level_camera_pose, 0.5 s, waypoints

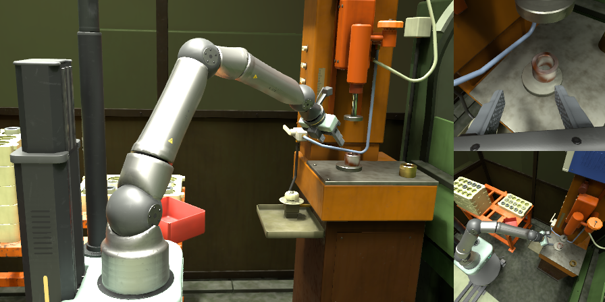R 337 308 1436, 54 65 53, 70 0 -71, 61. Camera 642, 1 24 97, 100 -2 0
R584577609554565553570500429061

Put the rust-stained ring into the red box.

R598581612557564552567500426061
